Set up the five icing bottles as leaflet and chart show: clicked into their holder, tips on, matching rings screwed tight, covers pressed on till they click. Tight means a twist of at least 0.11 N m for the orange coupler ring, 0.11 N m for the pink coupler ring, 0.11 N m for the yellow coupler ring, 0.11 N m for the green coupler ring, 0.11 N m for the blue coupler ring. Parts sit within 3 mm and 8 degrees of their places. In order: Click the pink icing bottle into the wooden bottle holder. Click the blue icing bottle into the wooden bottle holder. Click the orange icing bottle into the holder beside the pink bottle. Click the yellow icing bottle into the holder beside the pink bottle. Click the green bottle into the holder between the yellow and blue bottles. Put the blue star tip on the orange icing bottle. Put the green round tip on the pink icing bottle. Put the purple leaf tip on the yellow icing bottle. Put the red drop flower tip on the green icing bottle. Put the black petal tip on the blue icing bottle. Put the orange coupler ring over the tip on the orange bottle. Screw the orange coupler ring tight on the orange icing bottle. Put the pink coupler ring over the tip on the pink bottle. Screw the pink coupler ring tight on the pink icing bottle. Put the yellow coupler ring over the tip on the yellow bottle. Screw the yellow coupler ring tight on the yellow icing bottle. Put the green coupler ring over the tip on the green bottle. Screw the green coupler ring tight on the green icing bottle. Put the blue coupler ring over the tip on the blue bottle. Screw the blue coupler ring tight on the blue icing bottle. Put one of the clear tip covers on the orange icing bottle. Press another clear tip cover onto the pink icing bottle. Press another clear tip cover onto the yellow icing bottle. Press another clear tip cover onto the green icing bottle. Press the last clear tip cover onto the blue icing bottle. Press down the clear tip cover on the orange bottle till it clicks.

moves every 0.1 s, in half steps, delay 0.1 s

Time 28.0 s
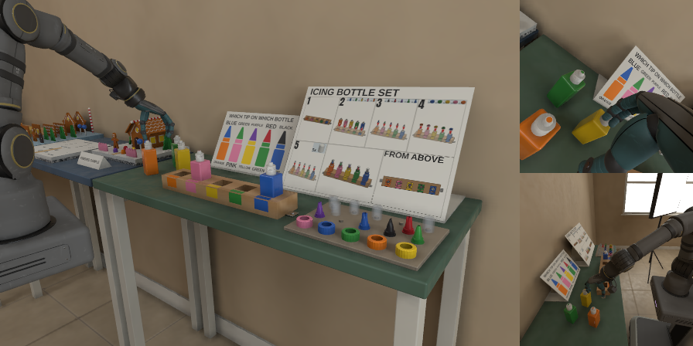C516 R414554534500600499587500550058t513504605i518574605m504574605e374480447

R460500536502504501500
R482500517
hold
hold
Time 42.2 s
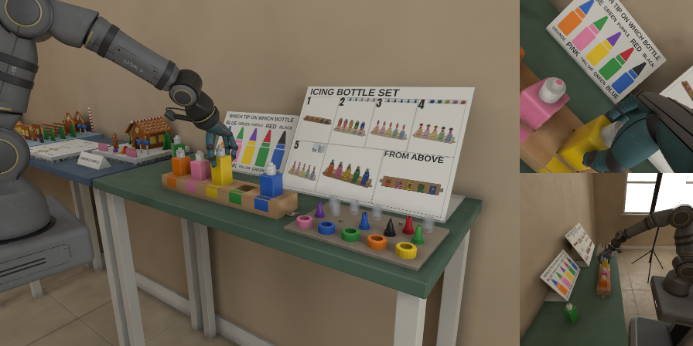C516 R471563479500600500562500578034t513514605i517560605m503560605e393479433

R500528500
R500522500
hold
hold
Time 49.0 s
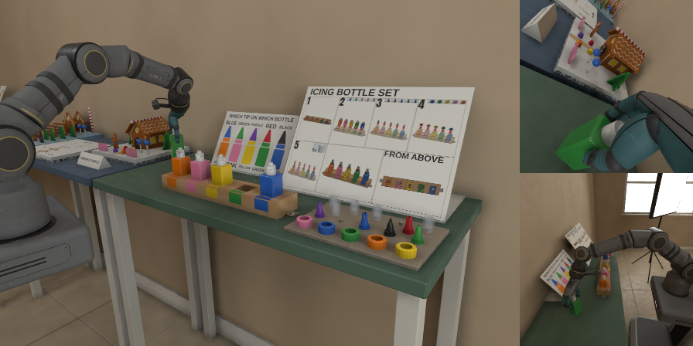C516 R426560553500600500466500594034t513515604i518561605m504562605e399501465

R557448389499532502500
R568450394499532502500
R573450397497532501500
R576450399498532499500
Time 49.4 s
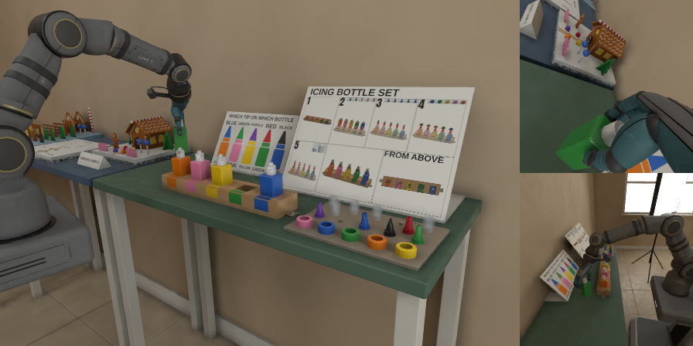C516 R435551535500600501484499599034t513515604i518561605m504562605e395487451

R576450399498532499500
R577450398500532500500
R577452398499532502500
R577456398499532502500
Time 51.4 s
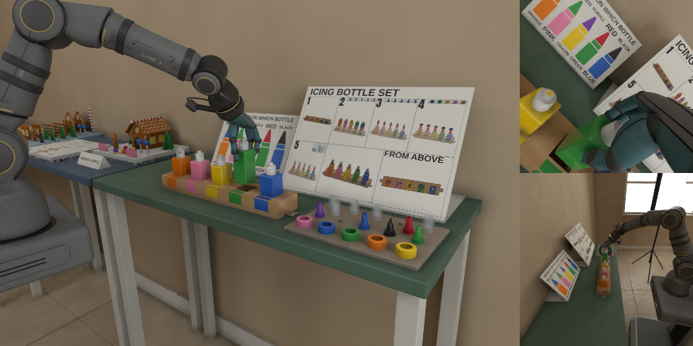C516 R487557466500600500563500578034t514514604i518561605m504561605e400482433

hold
hold
hold
R499498502
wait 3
R503508499
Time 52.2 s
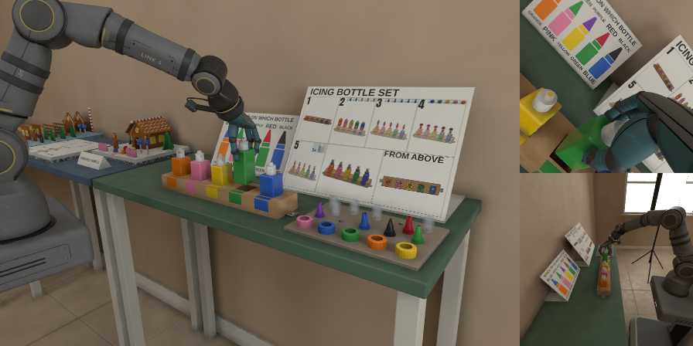C516 R486557467500600500563500578034t514514604i518561605m504561605e400482433

R503516499500498500500
R504526498
R501530498
R501534498
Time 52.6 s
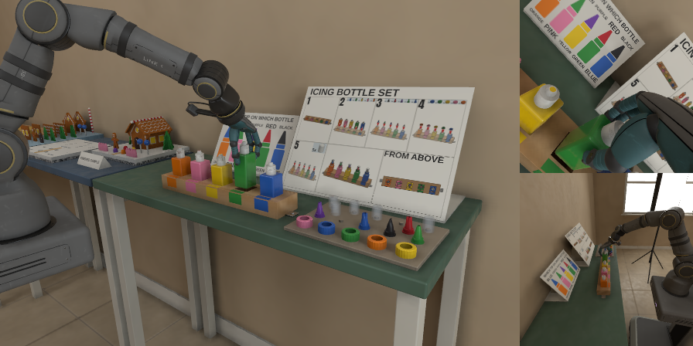C516 R487560466500600500562500579034t514514604i518561605m504561605e401483433

R500536500
R500536500
R500536500
R500530500
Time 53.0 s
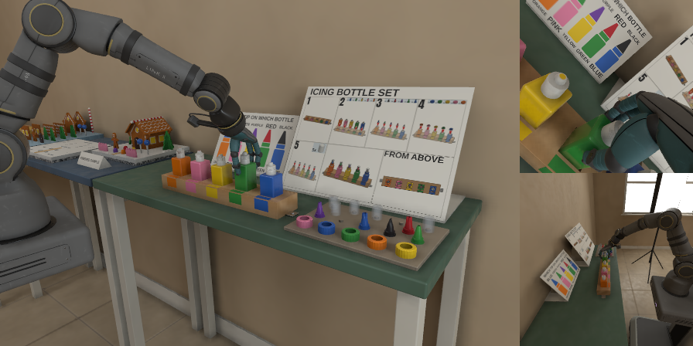C516 R487566466500600500562500578034t514514604i518561605m504561605e403484434

R501522498
R501512498
R500508500
hold
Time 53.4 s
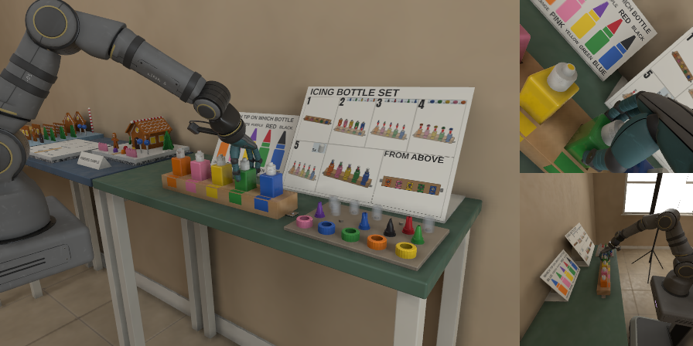C516 R487569466501600500562500579034t514514605i518561605m504561605e405485434

hold
Rt500516497i499490498m500495498
R502504501t500501500i500500501m500499500
R502502501t500499500i500501500m500501500
Rt500499500i500502500m500502500
R500498500t500499500i500502499m500502500
R500494500t500498500i500503500m500503500
R500480500t499493500i500508500m500508500
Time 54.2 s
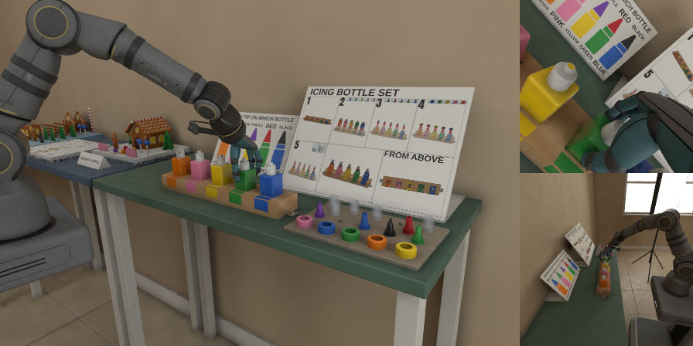C516 R487569466500600500562500579039t514511605i518563605m504563605e405485434

R503466499t499492500i500510500m500510500
R503446499t499494500
R501436498501500503500t499498500i499504500
R500436500m499502500
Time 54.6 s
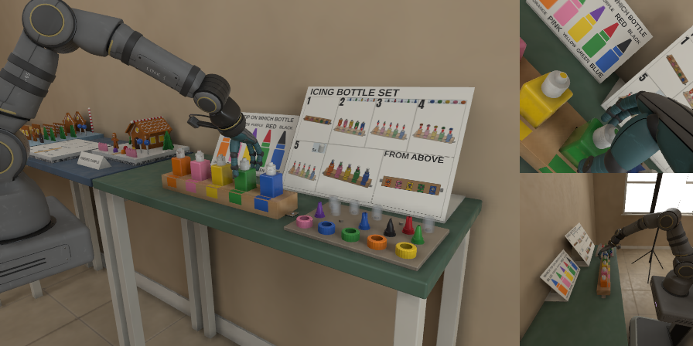C516 R487564466500600500562500579056t513504605i518572605m504572605e403484433

R500446500
R500466500
hold
hold
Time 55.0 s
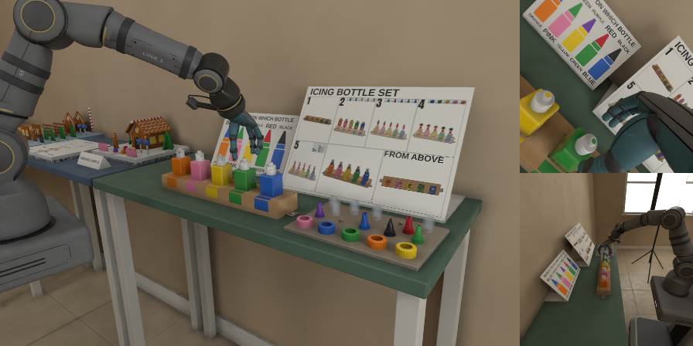C516 R487555466499600500562500579058t513504605i518574605m503574605e400482433

hold
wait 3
R503502499
hold
hold
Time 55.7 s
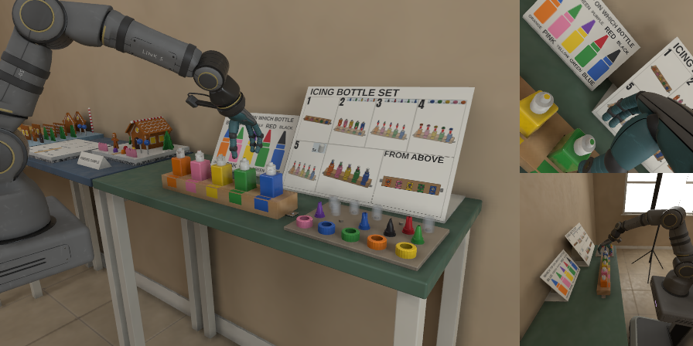C516 R487554466499600500562500579058t513504605i518574605m503574605e400482433

hold
R500498500 B500499500
B503493500
B509482500
B515469500
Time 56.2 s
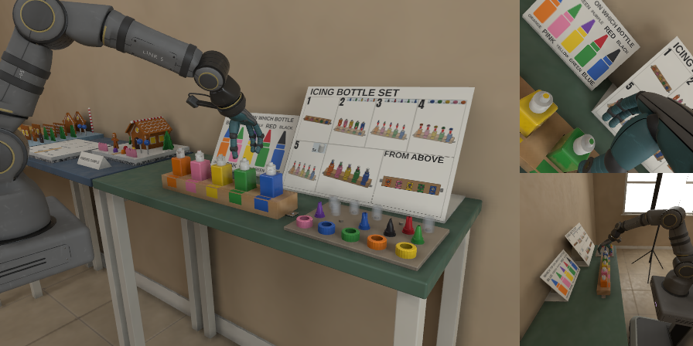C516 R487554466499600500562500579058t513504605i517574605m503574605e401482432

B520457500
B524448500
B526442500
B527441500
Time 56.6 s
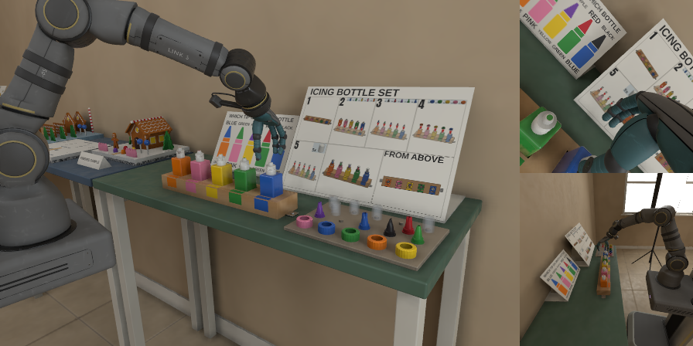C516 R503554459499600500562500579058t513504605i517574605m503574605e417482425

B526443500
R500500500 B523449500
B519457500
B514469500
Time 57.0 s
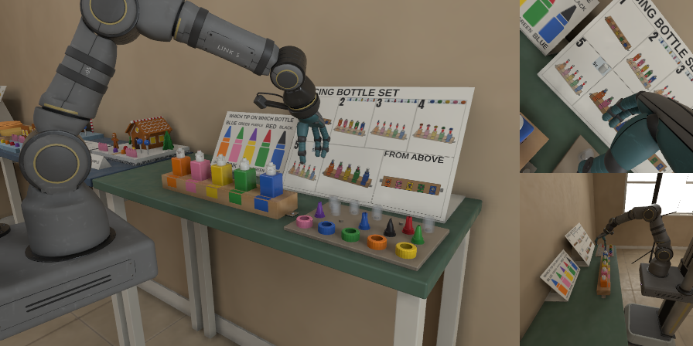C516 R527555448499600500562501579058t513504605i517574605m503574605e440482414

B508482500
hold
hold
hold
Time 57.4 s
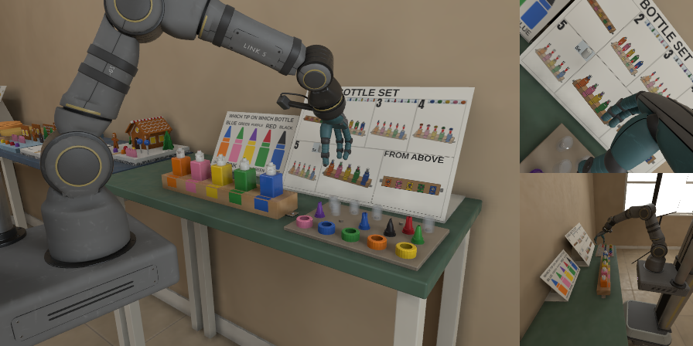C516 R536555444499600500562501579058t513504605i517574605m503574605e449482410

hold
hold
Ri500501500
Rt500497500i501505500m501503500
Rt500491500i501507501m501508501
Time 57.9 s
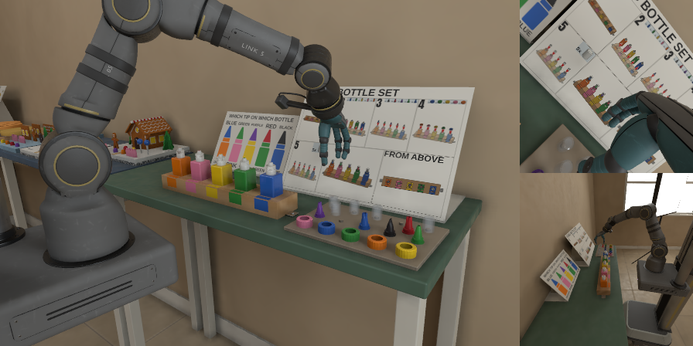C516 R535554444499600500562500579058t513504605i517574605m503574605e449482410

Rt500487499i502512499m502512500
Rt500489498i502508499m502512499
Ri501507498m501508499
Rt500497499
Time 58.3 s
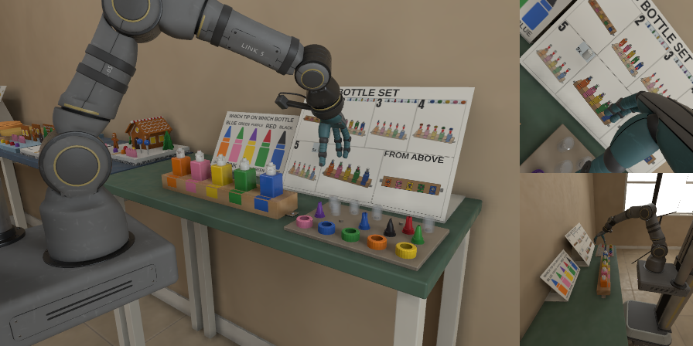C516 R535554444499600500562500579081t513492604i519585605m505585605e449482410

hold
hold
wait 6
R508512484
R518526466t500508501i500494501m500496500
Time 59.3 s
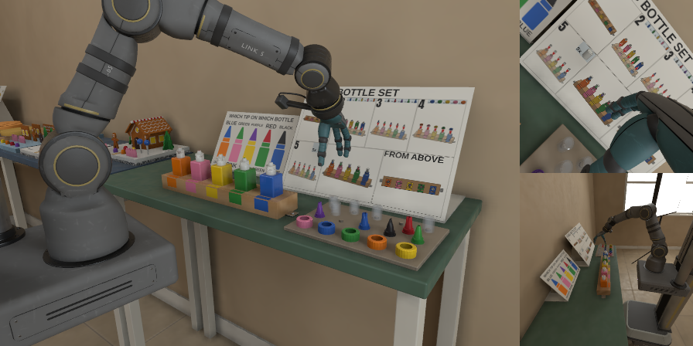C516 R535554444499600500562500579081t513489603i520589604m505589605e449482410

R531546439t500513501i500487501m500491500
R537558422t500516501i500484501m500487500
R542566410t500514500i500486500m500487500
R542566410t500513500i500487500m500488500
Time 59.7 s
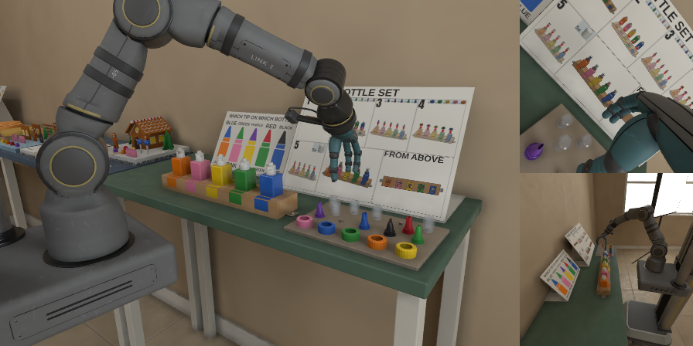C516 R540562434499600500562500579061t513503604i520575605m505579605e454485409

R536558423499500497500t500508500i500489500m500488500
R528546439t500507500i500495500m500489500
R517528463i500497500m500495500
Rt500499500i501500500m500501500
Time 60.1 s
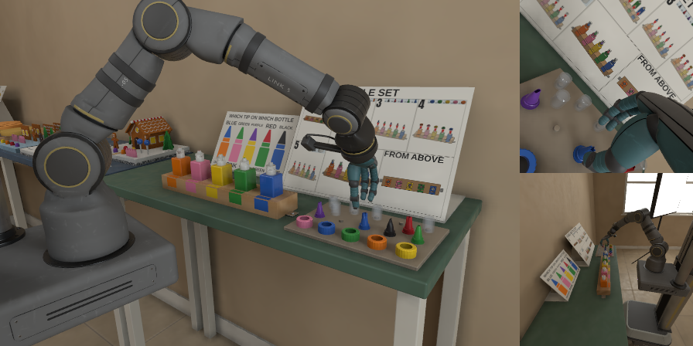C516 R546572421500600500562500579038t513514604i520563605m505565605e462490405

Rt500507499i500495499m500498499
Rt500501500i500499500m500498500
Rt500506500i500498500m500497500
R500502500t500499501i500501501m500499501
R502514501
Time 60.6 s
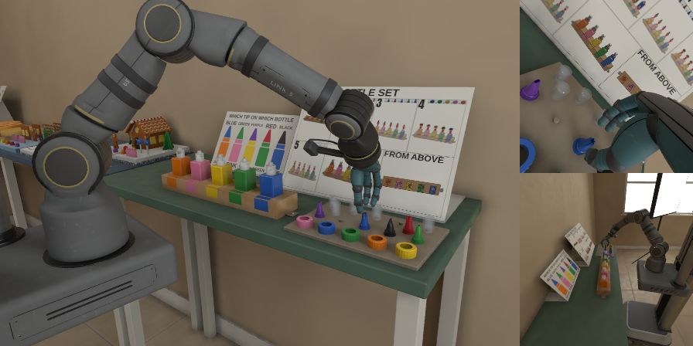C516 R547573420500600500562500579032t513518604i520561605m505563605e463491405

R502530501t500501500i500498500m500498500
R502540501t500505500i500494500m500495500
R502542501t500506500m500495500
R500530500m500495500
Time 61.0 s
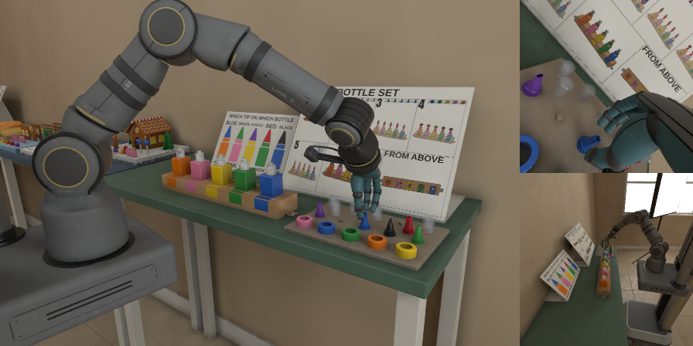C516 R547577420500600500562500579029t513519605i520559605m505561605e465492405

Rt500504499i500498499m500498499
Rt500501500i500499500m500498500
Rt500502500i500497500m500497500
Rt500503500i500496500m500496500
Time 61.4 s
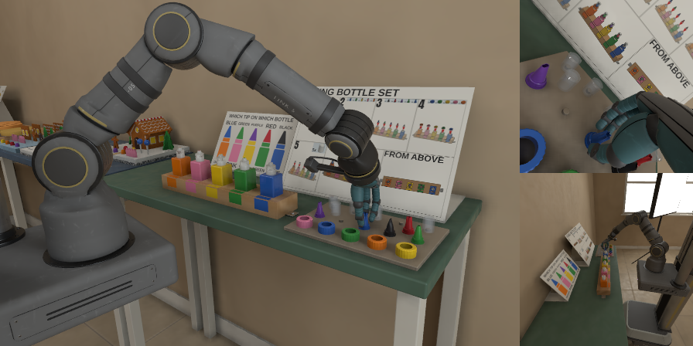C516 R547581420500600500562500579019t513524604i520555605m505556605e466494404

Rt500505500i500495500m500495500
Rt500505500i500496500m500495500
Rt500502500i500499500m500499500
Rt500506498i499497499m500497499
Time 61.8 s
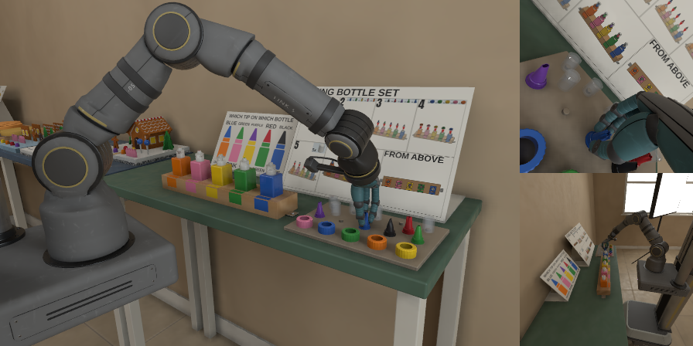C516 R547581420500600500562500579010t513528605i520550605m505551605e466494404

R502500501t501510497i499495499m500496498
Rt501510497m500495498
Ri499495498
R500500500i499494498m500495498
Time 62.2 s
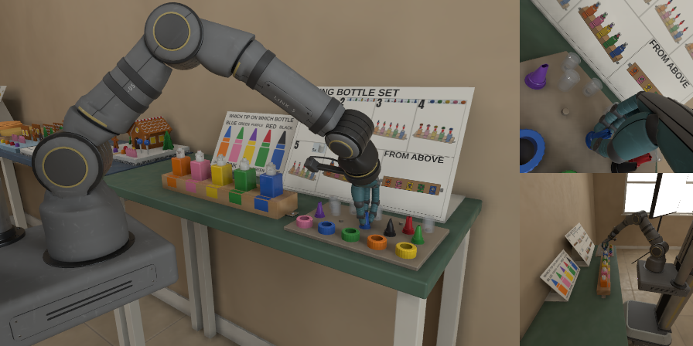C516 R547581420500600500562500579006t513531604i520549605m505550605e466494404

hold
Rt500505498i500497499m500497499
hold
hold
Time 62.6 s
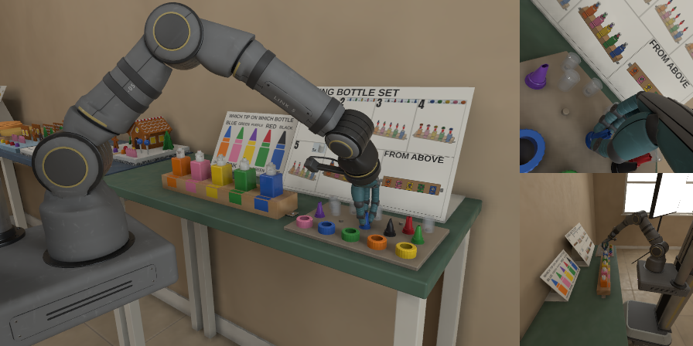C516 R547581420500600500562500579007t513530604i520548605m505550605e466494404

R494476506499498502500
R483452515499492502500
R455432535500484500500t501506499
R430430555502476501500
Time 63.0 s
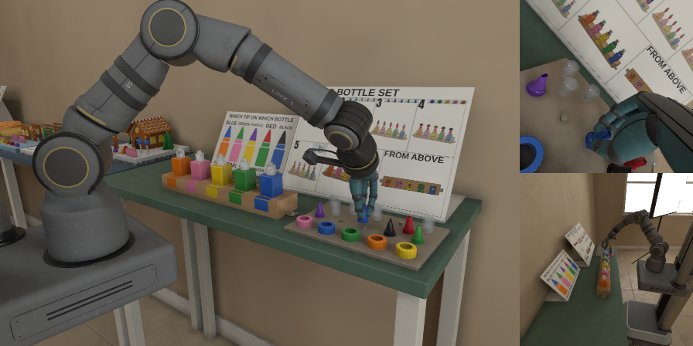C516 R545576421500600499560501580007t513530604i520548605m505550605e465492405

R410430570502470501500
R404432576501466503500t501507498i499497499m500496499
R401432578499466502500i499496499
R401434578499466502500
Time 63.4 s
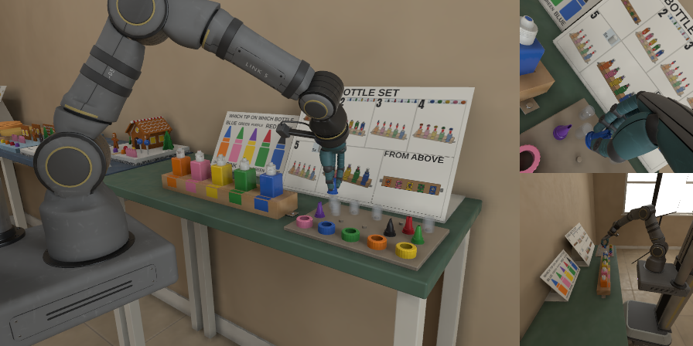C516 R531564433500600500545500589006t513530604i520548605m506550605e453484405

R399434580500466500500t501506498i499497499
R401436578502464501500t501504499m500497499
R398446581502464501500t501503499i500498499m500498499
R394460584501464503500t500502499
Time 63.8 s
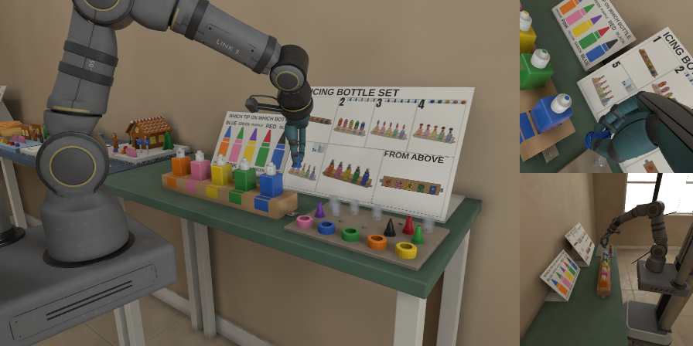C516 R514553446500600500526500596007t513530604i520548605m506550605e440478404

R391478586499464502500i500499500
R389490588499466502500t500503499
R391496586500466500500t501506499i499498500m499497499
R389498588502466501500t501507498i499497499
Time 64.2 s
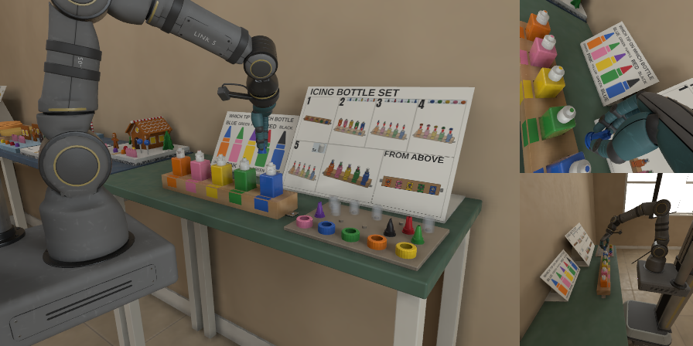C516 R495549461500600500506500600007t513529604i520549605m506549605e431475403

R389498588502466501500
R389500588501466503500t500504499
R391500586501466503500t500503499i500498499m500498499
R391500586502464501500
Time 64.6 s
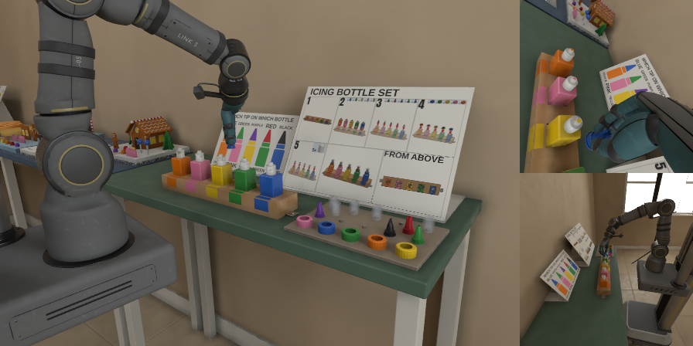C516 R476549476500600500486500599006t513530604i520548605m505549605e427475403

R391498586502466501500t500503499
R391498586500466500500
R391502586500466500500
R393504583502466501500t500504499
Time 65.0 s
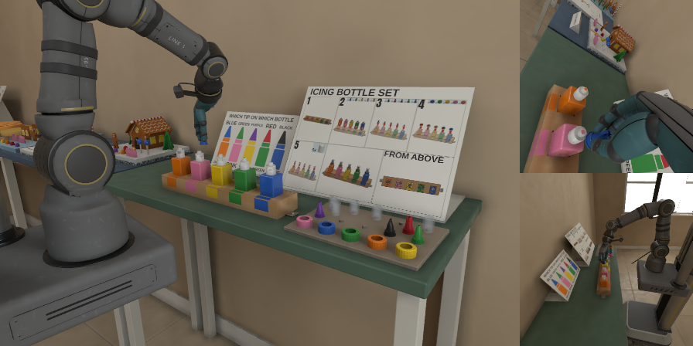C516 R456549491500600499466500594007t513530604i520548605m505549605e427475406

R407508573502472501500t500505499
R426510557502480501500t501506499i499498500m500497499
R455508535
Rt500504499
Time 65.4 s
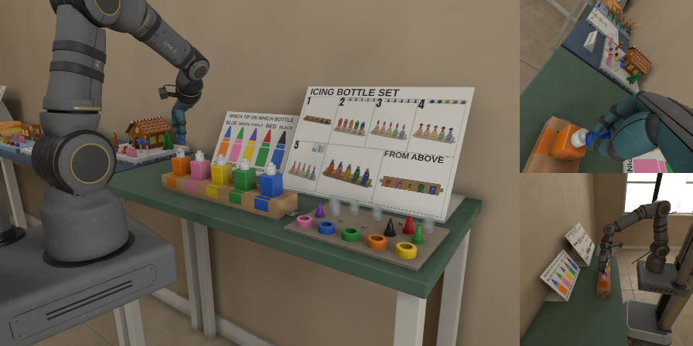C516 R441550503500600500451500587006t513530604i520549605m505549605e429477413

Rt500503499m500498499
Rt500502499i500498499
R503500499t500501499i500499499m500499499
hold
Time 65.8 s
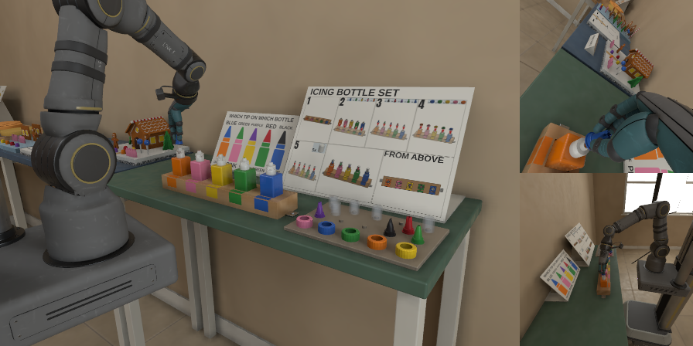C516 R439551504500600500451500587007t513529605i520548605m505549605e429477414

R504506498t500501500
R504512498t500505499i500498500m500498500
R505516496t500509497i499496499m500496498
R504516498t501510497
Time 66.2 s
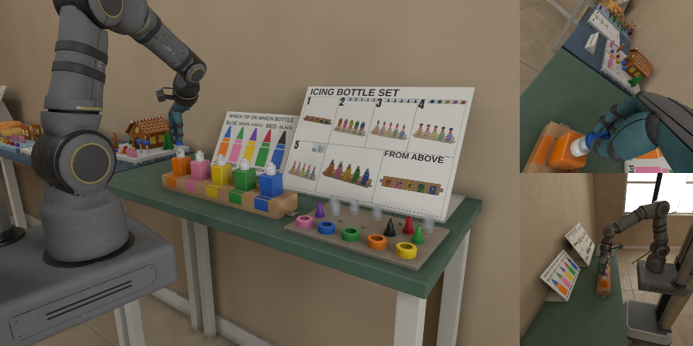C516 R439552504500600500451500587007t513530604i520548605m505549605e430477414

R502516497t500507498m500496498
R501516498t500504499i500498499m500497499
R501514498t500501500i500499500m500499500
Rt500499500i500501500m500501500
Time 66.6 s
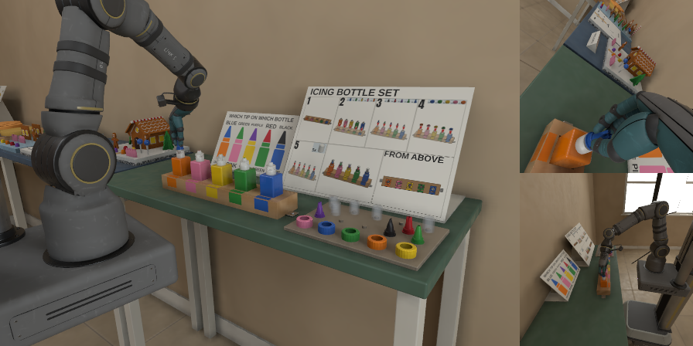C516 R440555504500600500451500587006t513530604i520548605m505549605e430477415

Rt500499500i500502500m500502500
Rt500499500i500503500m500503500
Rt500498499i500503500m500503500
Rt500494500i500507500m500507501
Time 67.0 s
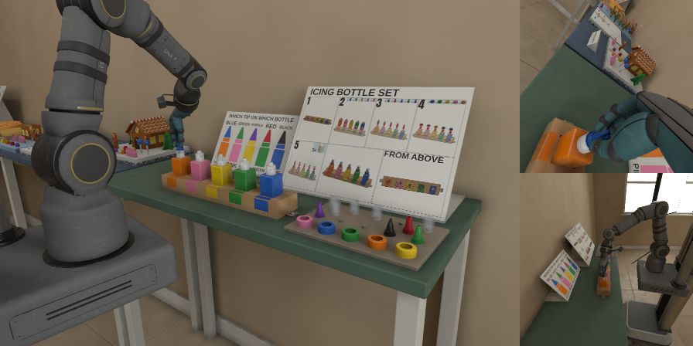C516 R440556503500600500451500587010t513528604i520550605m505550604e430477415

Rt500488500i500511500m500514501
Rt500490500i500510500m500511500
Rt500493500m500506500
Rm500501500
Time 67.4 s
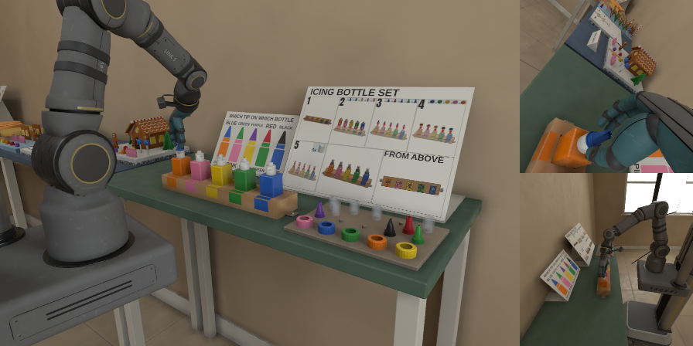C516 R440556504500600500451500587031t513518604i520561605m505563605e430477415

hold
R503498499
R503494499
R504472498500508500500
R510450492500518500500
R539446470500538500500
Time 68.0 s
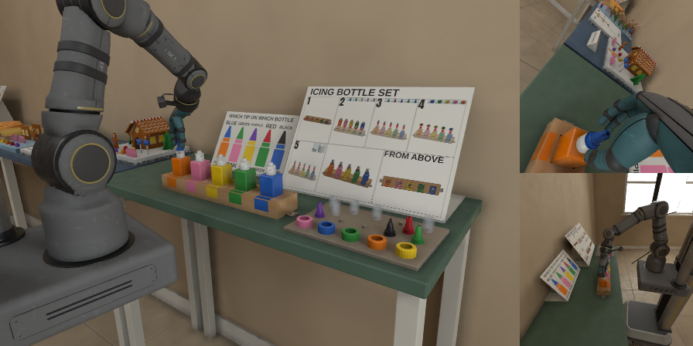C516 R440555504500600500452500587034t513516604i520562605m505563605e430477414

R572460445500558500500
R598480424500572500500
R608496413500580500500
R611506412500582500500
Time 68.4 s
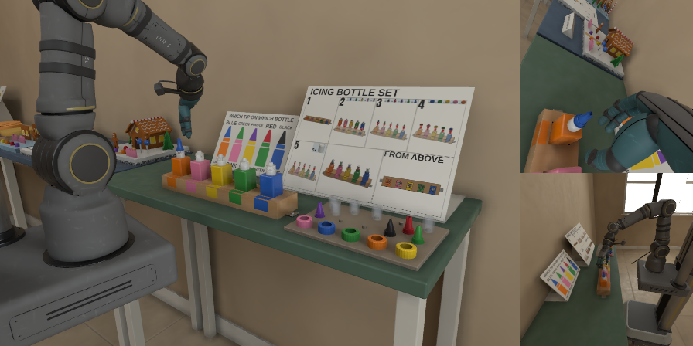C516 R449547496500600500479500598034t513516604i520562605m505563605e424475405

R612510413500584500500
R613512412498582499500
R613512412498582499500
R613512412498584499500
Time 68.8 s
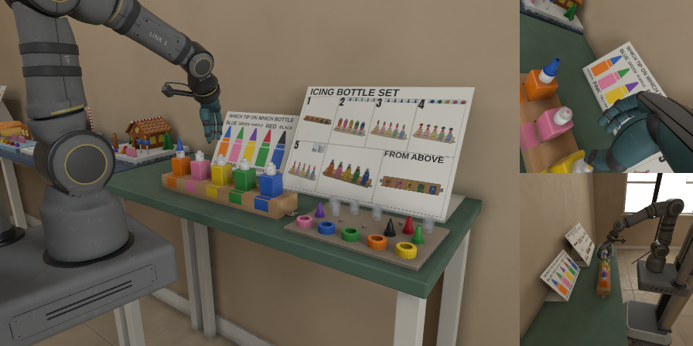C516 R468548481500600501527499596034t513516604i520562605m505563605e418474398

R613512412498584499500
R613510412498584499500
R612512413498580499500
R612512413498572499500
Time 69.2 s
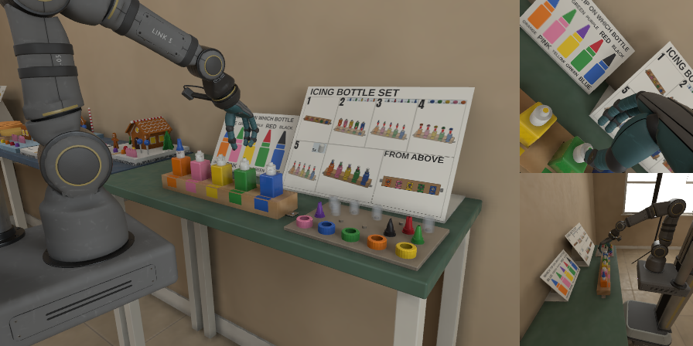C516 R487550466500600500570500572034t513516604i520562605m505563605e416474398

R613512412498560499500
R613514412498540499500
R613518412498522499500
R612526413
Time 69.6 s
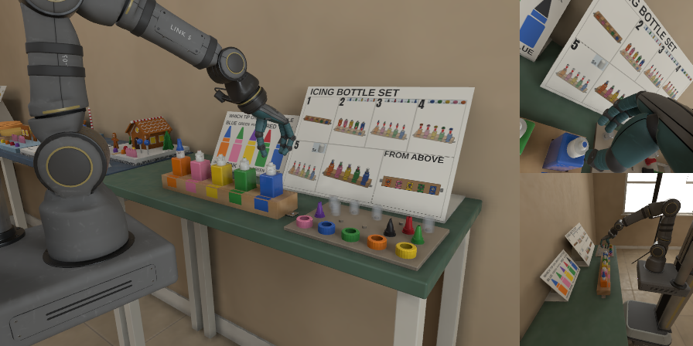C516 R506552451500600500591500541034t513516604i520562605m505563605e422474401

R611532412
R609536414
R609538414
R608540416
